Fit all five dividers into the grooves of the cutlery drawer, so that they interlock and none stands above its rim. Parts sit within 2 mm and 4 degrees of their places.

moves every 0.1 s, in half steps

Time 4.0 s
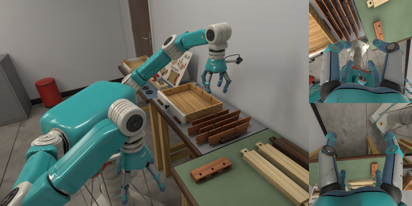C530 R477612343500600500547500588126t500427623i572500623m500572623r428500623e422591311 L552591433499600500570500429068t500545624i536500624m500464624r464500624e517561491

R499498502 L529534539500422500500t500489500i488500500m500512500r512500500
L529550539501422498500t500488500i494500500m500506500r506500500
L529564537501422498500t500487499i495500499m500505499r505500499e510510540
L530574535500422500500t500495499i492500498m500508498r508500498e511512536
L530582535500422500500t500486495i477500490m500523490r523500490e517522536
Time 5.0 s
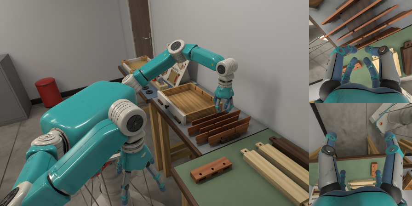C530 R477612343500600500547500588126t500427623i572500623m500572623r428500623e422591311 L570631452499600500577500564029t500522623i520500622m500480622r480500622e525572509

L525568530501434498500m500495501
L520556524501446498500t500501500
L516538519500458500500
L511522513500470500500
L504510507500486500500
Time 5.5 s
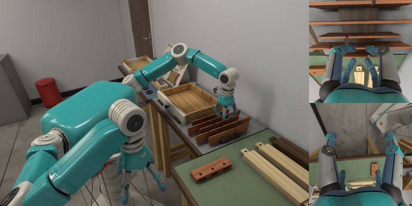C530 R477612343500600500547500588126t500427623i572500623m500572623r428500623e422591311 L575645459500600500540500592036t500525623i524500623m500475623r476500623e527577511

hold
hold
L498496499
hold
hold
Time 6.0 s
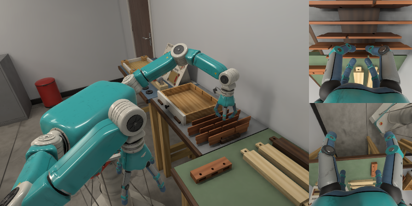C530 R477612343500600500547500588126t500427623i572500623m500572623r428500623e422591311 L575646459500600500538500592036t500525623i524500623m500475623r476500623e527577511

L498494501
L496492501
hold
hold
hold
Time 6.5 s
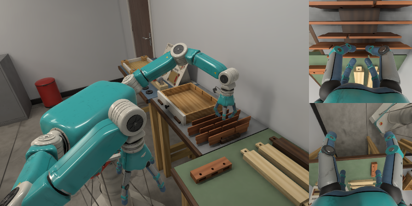C530 R477612343500600500547500588126t500427623i572500623m500572623r428500623e422591311 L575645459500600500538500592036t500525623i524500623m500475623r476500623e527577511

L505528497t500494500i495500500m500505500r505500500
L508556492
L508562492t500494500i495500500m500505500r505500500e511524482
L505548495499500498500t500494500i494500500m500505500r506500500
L501532498t500494500i495500500m500505500r505500500
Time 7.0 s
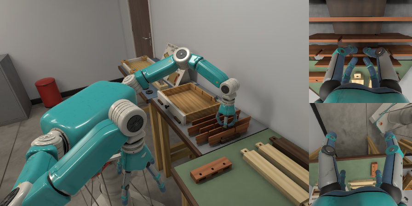C530 R477612343500600500547500588126t500427623i572500623m500572623r428500623e422591311 L577658457500600500538500592021t500516623i518500624m500481623r482500624e530582508

L499520502t500494500i494500500m500505500r506500500
Lt500494500i494500500m500505500r506500500
L498500499t500494500i494500500m500505500r506500500
Li494500500m500505500
Lt500500499i494500499m500502499r501500499
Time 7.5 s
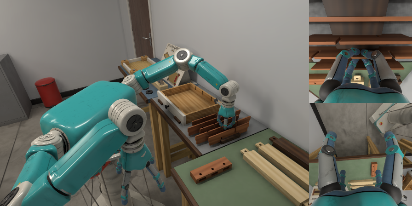C530 R477612343500600500547500588126t500427623i572500623m500572623r428500623e422591311 L577660457501600500538500592010t500510624i511500624m500487624r487500625e530583507

Lt500492496i490500495m500510495r512500494
L498496501t500479486i474500480m500527481r529500479
L498490501t500470475i462500462m500538464r540500462
L499480502t500468472i461500457m500540459r542500456
L499462502t500470473i462500458
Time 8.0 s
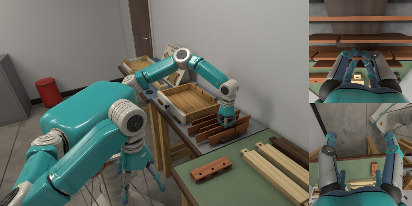C530 R477612343500600500547500588126t500427623i572500623m500572623r428500623e422591311 L577659457500600500538500592005t500507622i508500623m500489622r489500623e530582508

L499444502t500470474
L498430501r541500457
L497424503
L490432514500508500500
L481446530500516500500
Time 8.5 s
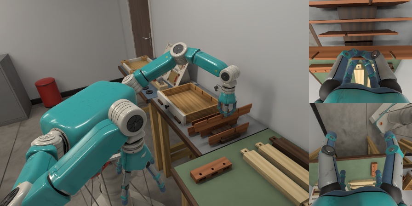C530 R477612343500600500547500588126t500427623i572500623m500572623r428500623e422591311 L576641459500600500542500591005t500507622i508500622m500489622r490500623e527576510

L468466547500528500500
L458480561500538500500
L449488580500546500500
L442494592500554500500
L438498599501558502500e453510605
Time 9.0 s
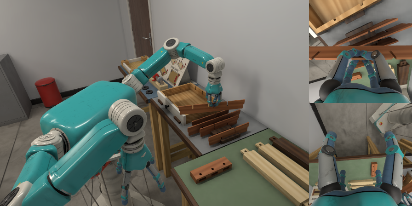C530 R477612343500600500547500588126t500427623i572500623m500572623r428500623e422591311 L563637479501600499575500566005t500507622i508500622m500489622r490500623e519574533

L439498602501560502500e447518602
L440496600500560500500
L438496599500558500500
L438496599502558501500
L440496600502558501500
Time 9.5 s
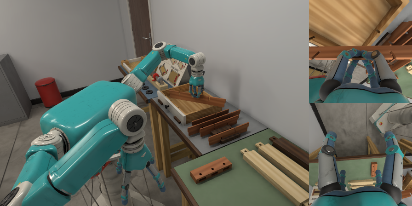C530 R477612343500600500547500588126t500427623i572500623m500572623r428500623e422591311 L546638507501600500599500515005t500507622i508500622m500489622r490500623e502584560

L442498600499558502500
L443500596499558502500e423576562
L448504585502552501500e429572547
L456508569502542501500e437554533
L467506553502532501500e449530521
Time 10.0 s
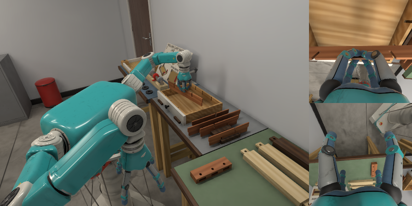C530 R477612343500600500547500588126t500427623i572500623m500572623r428500623e422592311 L534639528500600500596500472005t500507622i508500622m500489622r490500623e481602576

L475502537500522500500t500471475m499540459e461512512
L487500519499512502500
hold
L500496500
hold
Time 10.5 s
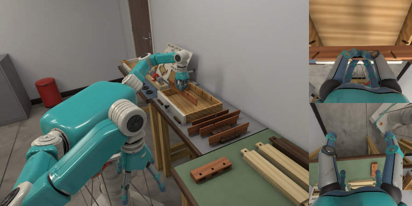C530 R477612343500600500547500588126t500427623i572500623m500572623r428500623e422591311 L530640533499600499592500462005t500507622i508500622m500489622r490500623e476604578

L500498500
L503506497501502504500
L507516496500504506500
L507520498500502506500
L502518501
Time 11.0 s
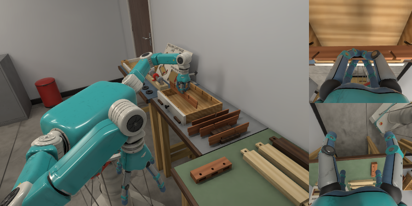C530 R477612343500600500547500588126t500427623i572500623m500572623r428500623e422591311 L532644532495600500592505460005t500507622i508500622m500489622r490500623e478602577

L500512500499500502500
L500508500
L499504502
L497500503
L495498505t499471476m499540458
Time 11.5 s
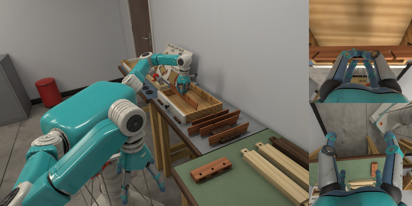C530 R477612343500600500547500588126t500427623i572500623m500572623r428500623e422591311 L531647532495600500592505460005t500507622i508500622m500489622r490500623e478602577

L496498505
L499498502
L501502496
L499510498
L498518501
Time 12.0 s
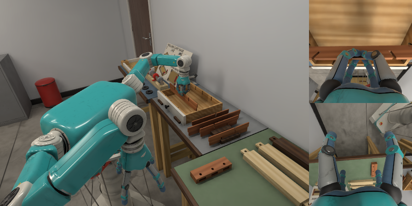C530 R477612343500600500547500588126t500427623i572500623m500572623r428500623e422591311 L531649533495600500592505460005t500507622i508500622m500489622r490500623e477602577

L498522501
L500520500
L500514500t499472476i461499457m499540458r541499457
Lt499472476i461499457m499540458r541499457
L496498499t499472476i461499457m499540458r541499457
